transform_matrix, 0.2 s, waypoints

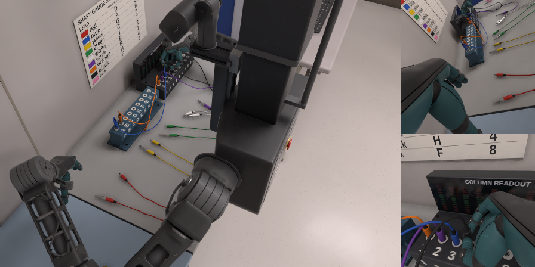R 535 -454 86, -2 63 -78, 100 2 -1, 2, tips 18 34 106, 19 57 108, 6 45 63, -10 43 56. L 445 287 226, 0 0 -100, -34 94 0, 96, tips 15 12 123, 21 -106 124, 4 -106 125, -13 -107 122. Base. Camera -126 666 1148, 26 -60 -76, -90 -43 3
right matrix: -0.010 1.000 -0.016 0.535 0.778 0.017 0.628 -0.454 0.628 -0.006 -0.778 0.086; gripper: 0.002; thumb: 0.018 0.034 0.106; index: 0.019 0.057 0.108; middle: 0.006 0.045 0.063; ring: -0.010 0.043 0.056
left matrix: -0.939 -0.345 0.000 0.445 -0.345 0.939 0.004 0.287 -0.001 0.003 -1.000 0.226; gripper: 0.096; thumb: 0.015 0.012 0.123; index: 0.021 -0.106 0.124; middle: 0.004 -0.106 0.125; ring: -0.013 -0.107 0.122
base: 0.000 0.000 0.000

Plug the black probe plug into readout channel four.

right matrix: -0.009 1.000 -0.013 0.535 0.781 0.015 0.625 -0.454 0.625 -0.004 -0.781 0.082; gripper: 0.000; thumb: 0.018 0.037 0.104; index: 0.020 0.052 0.105
left matrix: -0.939 -0.345 0.000 0.444 -0.345 0.939 0.003 0.287 -0.001 0.002 -1.000 0.225
